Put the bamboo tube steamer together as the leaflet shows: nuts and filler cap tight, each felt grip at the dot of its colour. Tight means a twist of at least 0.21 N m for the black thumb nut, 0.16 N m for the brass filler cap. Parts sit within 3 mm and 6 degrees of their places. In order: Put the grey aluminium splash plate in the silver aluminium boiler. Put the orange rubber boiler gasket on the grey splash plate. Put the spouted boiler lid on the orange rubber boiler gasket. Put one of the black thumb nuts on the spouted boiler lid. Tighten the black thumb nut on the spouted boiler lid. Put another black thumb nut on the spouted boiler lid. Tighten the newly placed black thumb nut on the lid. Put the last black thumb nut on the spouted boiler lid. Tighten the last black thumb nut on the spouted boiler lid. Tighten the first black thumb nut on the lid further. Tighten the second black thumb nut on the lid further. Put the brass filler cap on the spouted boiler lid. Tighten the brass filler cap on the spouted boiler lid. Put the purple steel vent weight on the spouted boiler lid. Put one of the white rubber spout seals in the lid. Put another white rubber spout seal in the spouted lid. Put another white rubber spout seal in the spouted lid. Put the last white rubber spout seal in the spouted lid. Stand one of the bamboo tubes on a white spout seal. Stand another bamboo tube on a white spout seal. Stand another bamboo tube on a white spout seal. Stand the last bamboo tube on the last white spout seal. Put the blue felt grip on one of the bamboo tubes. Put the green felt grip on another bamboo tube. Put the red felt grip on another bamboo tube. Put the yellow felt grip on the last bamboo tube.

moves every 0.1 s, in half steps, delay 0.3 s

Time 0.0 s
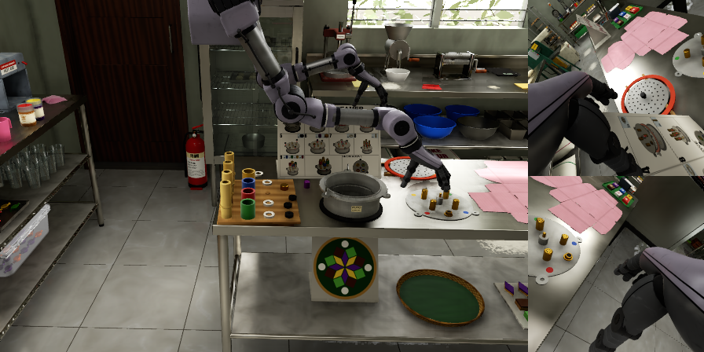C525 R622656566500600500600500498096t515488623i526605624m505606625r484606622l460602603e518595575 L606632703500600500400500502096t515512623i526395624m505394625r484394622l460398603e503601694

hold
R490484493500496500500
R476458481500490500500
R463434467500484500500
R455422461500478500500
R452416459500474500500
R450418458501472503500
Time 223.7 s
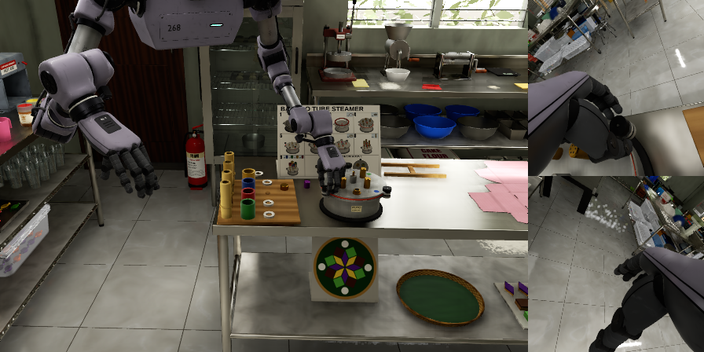C525 R433598453500600500589500455096t515488623i526605624m505606625r484606622l460602603e372591519 L552673595499600501450499586040t515481624i523426625m505426626r489460566l473463559e502582673

L499500497502396496500
L500500496501388498500
L501500498501384498500
L500500500501384498500
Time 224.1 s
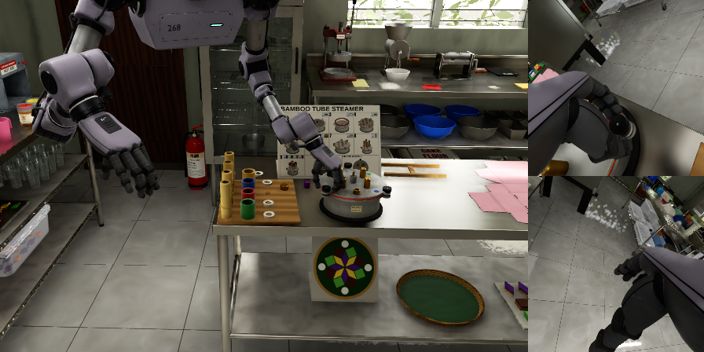C525 R433598453500600500589500455096t515488623i526605624m505606625r484606622l460602603e372591519 L552673595499600500406499535040t515481624i523426625m505426626r489460566l473463559e486589663

L500500500503386499500
L500500500503384499500
L501500498504386500500
L499500497504384502500
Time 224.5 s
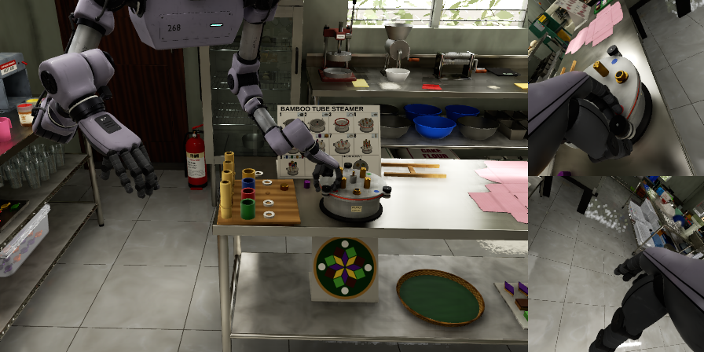C525 R433598453500600500589500455096t515488623i526605624m505606625r484606622l460602603e372591519 L552673594499600498407499464040t515481624i523426625m505426626r489460566l473463559e481596650

L499498497504386502500
L499498502504418502500
L499498502504462502500
L499500502
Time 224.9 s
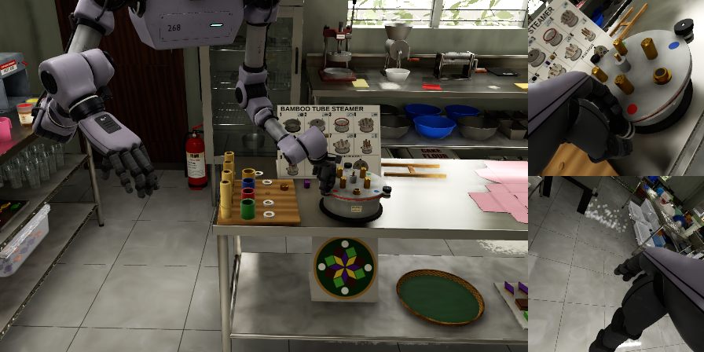C525 R433598452500600500589500455096t515488623i526605624m505606625r484606622l460602603e372591519 L552673594500600498472498404040t515481624i523426625m505426625r489460566l473463559e492604630

hold
Lt500499500i500501500m500501500
Lt500496500i500504500m500505500
L500500500500504500500t500495500i500505500
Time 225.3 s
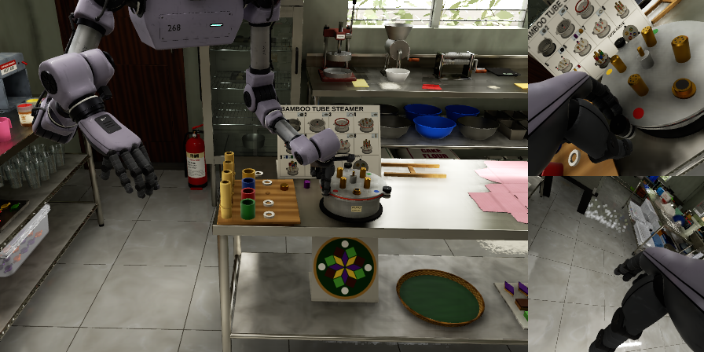C525 R433598452500600500589500455096t515488623i526605624m505606625r484606622l460602603e372591519 L552673594500600500489499401040t515481624i523426625m505426626r489460566l473463559e496605627

L500500500500506500500t500495500i500505500m500506500
L499500502500506500500t500496500i500505500m500506500
L499500502500532500500t500496500i500505500
L500500500500568500500t500498500i500501500m500501500
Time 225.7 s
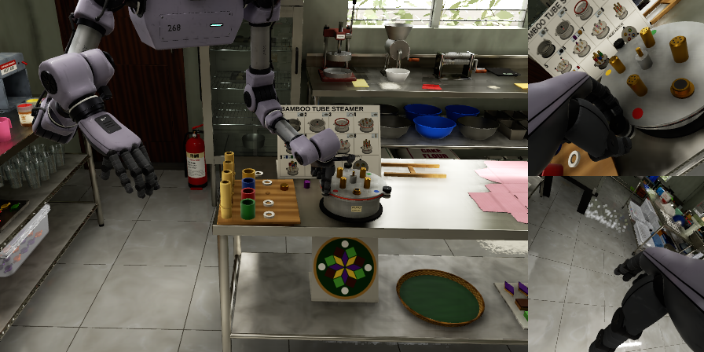C525 R433598452500600500589500455096t515488623i526605624m505606625r484606622l460602603e372591519 L552672594499600500487500401031t515477624i522431625m505431626r489460566l473463559e496605628

L497500501500590500500t500494498i500502499m500503498
L498500499498598499500t500489497i500505498m500505497r500500497l500500498
L500500500499600497500t500487496i499508498m500507497
L501498498499598497500t501486496i499509498m500507498r500500497l500500497
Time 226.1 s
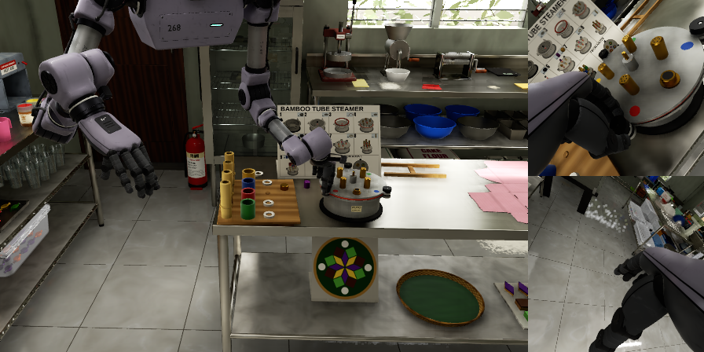C525 R433598452500600500589500455096t515488623i526605624m505606625r484606622l460602603e372591519 L552673594499600500449499414025t516474624i522432625m505434625r489460566l473463559e488603633

L501498498498600499500t501484495i499510497r500500497
L501498498497598501500m500507497l500500498
L501498498497600501500t502485496i499511497m500508497r500500497l500500498
L499498497496598498500r500499497l500500498
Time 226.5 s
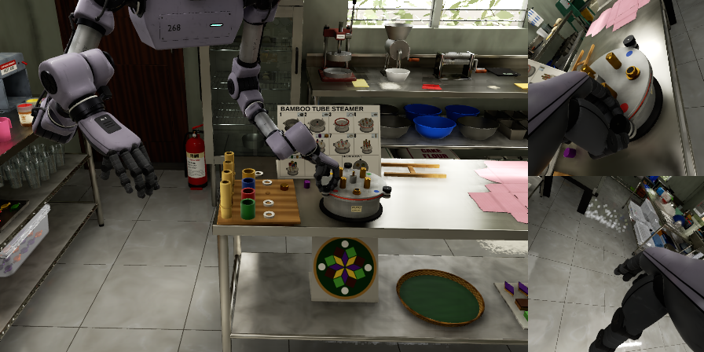C525 R433598453500600500589500455096t515488623i526605624m505606625r484606622l460602603e372591519 L552673595499600501406500467022t515471623i522433625m505435625r489460562l473463556e481597647

L499498497496598500500
L499498497497598501500t502486497i499509498r500499498l500499498
L499498497499594502500t502487497m500507498r500499498
L497500496497588501500t502488497i499508498l500499498
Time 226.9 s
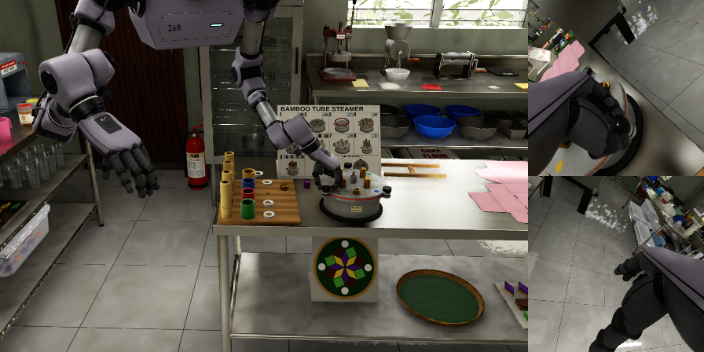C525 R434599453500600500589500455096t515488623i526605624m505606625r484606622l460602603e372591519 L552673595500600501407499537022t515471624i522433625m505435625r488459558l473463554e486589663

L496500498497586501500t502489497m500505498r500499499
L496500498500582500500t502490497i499506498r500499499l500499499
L496500498500584500500t502493498i500505499m500503499
L498500499501588503500t502495499i500503500m500502500l500499499
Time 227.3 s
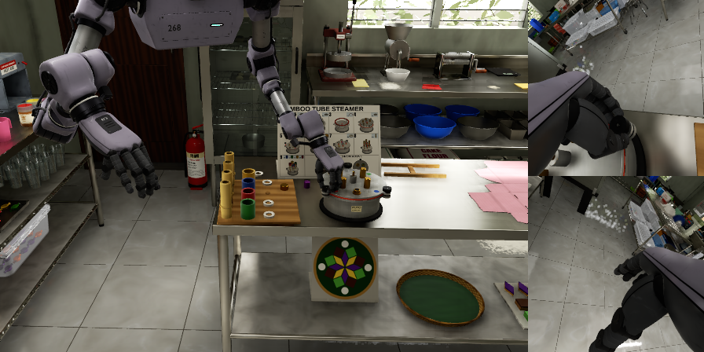C525 R434599453500600500589500455096t515488623i526605624m505606625r484606622l460602603e372591519 L552673595500600500443500582022t515472624i522434625m505436625r488458556l473461552e497584671

L498500499501594503500t502492498i500504499l500499500
L497500501501598503500t502491498m500503499
L497500501501596503500t501490498i500505499
L498498499501598503500t500489498i499506499m500504499
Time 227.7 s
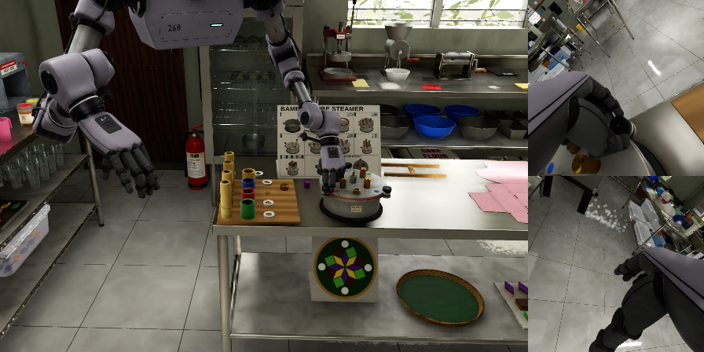C525 R433598453500600500589500455096t515488623i526605624m505606625r484606622l460602603e372591519 L552673595501600501502499600024t516473624i522434625m505436625r488457556l472460551e516578674

L498500499501598503500t500488497m500504498l500500499
L498500499501596503500t500489497
L498500499503596504500t500491498m500503499
L498500499504598502500t500492498i500504498m500502499
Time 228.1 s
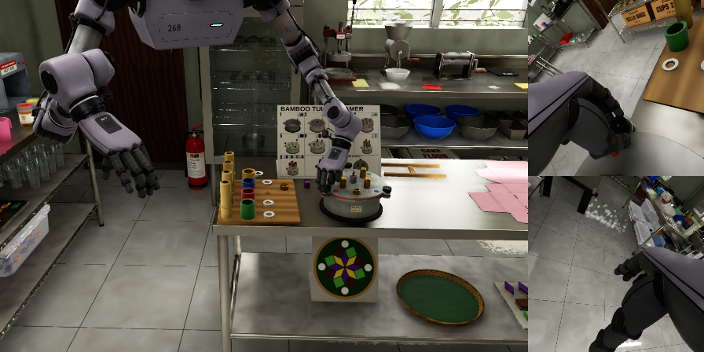C525 R434598453500600500589500455096t515488623i526605624m505606625r484606622l460602603e372591519 L552673594502600500572499569023t516473624i522434625m505436625r488457556l472460551e534578665

L498500499502598501500
L497500501502598501500t499493498i500504499
L498500499504592500500t499491498
L498500499504560500500t499489497i500506499m500504499
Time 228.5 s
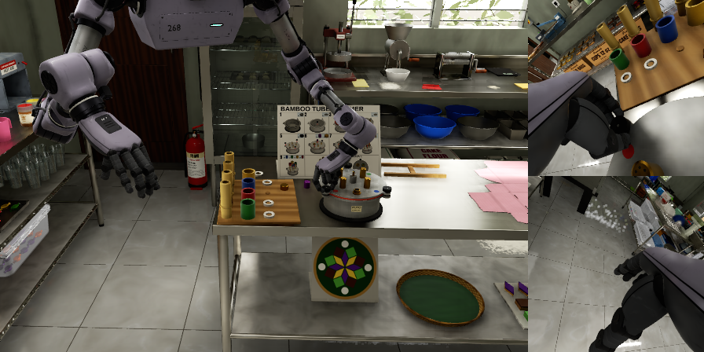C525 R433598453500600500589500455096t515488623i526605624m505606625r484606622l460602603e372591519 L552673594501600498600499507023t516473624i522434625m505436625r488457556l472460550e532590650

hold
hold
hold
hold
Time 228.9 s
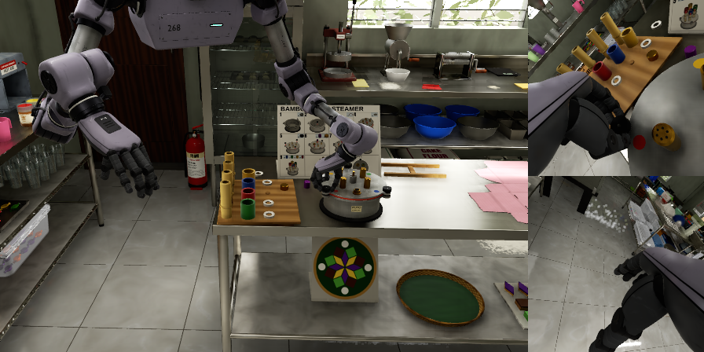C525 R433598452500600500589500455096t515488623i526605624m505606625r484606622l460602603e372591519 L552672594500600498593500464023t516473624i522434625m505436625r488457556l472460550e526597640

Lt500491498m500503499
Lt500495499i500503499m500501499
L497500501500498500500t500499500i500499500m500501500
L497500501500496500500t500501500m500499500
L499500502500494500500i500499500
L500500500500472500500i500499500m500498500
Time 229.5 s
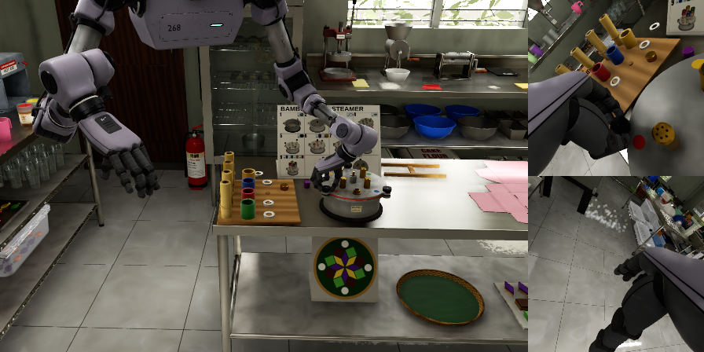C525 R433598452500600500589500455096t515488623i526605624m505606625r484606622l460602603e372591519 L552673594500600500593500464023t516473624i522434625m505436625r488457556l472460550e526597639

L502500501501434498500t500500499i500498500m500498500
L501500503500406500500t500504500i500495500m500494500
L501500503500392500500t500507500i501494500m500492500r500502505l500501504
L499500502499390502500t499506500m500493500r500503506l501502506
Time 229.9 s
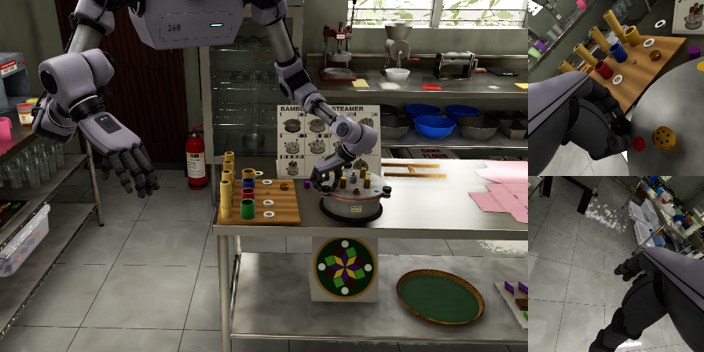C525 R433598452500600500589500455096t515488623i526605624m505606625r484606622l460602603e372591519 L552673594500600499596500473027t516475624i522433625m505435625r488457556l472460550e527596641

L500500500497390501500t499503500r500502508l501502507
L500500500498392499500t499500500i500499500r500501506
L500500500498392499500r500500504l500500503
L500500500496394498500l500500502
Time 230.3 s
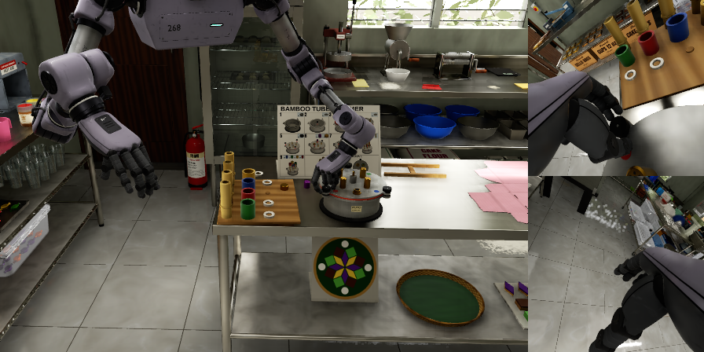C525 R433598452500600500589500455096t515488623i526605624m505606625r484606622l460602603e372591519 L552673595500600501586499551040t515481624i523426625m505427625r489460561l473462555e534581661

L499500502496400498500
L497498501496406498500
L498498499498410499500
L499498497499414497500
